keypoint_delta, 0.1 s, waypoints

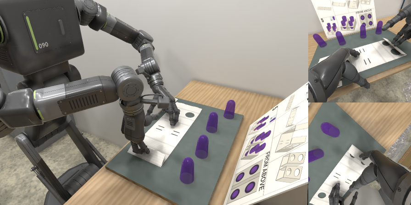R -22 427 515, 38 67 63, -35 74 -58, 96, tips 15 -12 123, 24 106 124, 6 106 126, -10 40 66, -21 39 60. L 12 479 670, -23 86 -45, -85 5 53, 96, tips 15 12 123, 24 -105 124, 6 -107 125, -10 -40 66, -21 -39 60. Base. Camera 1359, -1 52 86, 100 3 0

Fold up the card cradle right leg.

R508510511498511497494505491t500500500i499500500m500500500r500500500l500500500 L502509499494497505495508507t500500500i499500500m493505502r500500500l500500500 B500500500
